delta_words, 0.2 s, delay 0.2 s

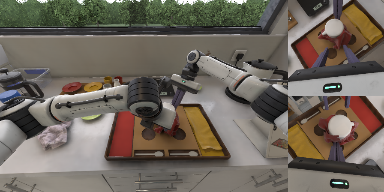R 146 413 402, -31 90 -31, -71 0 71, 2. L 55 376 284, 21 89 40, 88 0 -47, 64. Base. Head -3 39. Camera 468, 0 63 78, 100 0 0

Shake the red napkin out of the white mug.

R right 1 down 4 away 1 tipright 1 close 2 L right 18 up 3 near 1 tipnear 1 ccw 11 B500500500
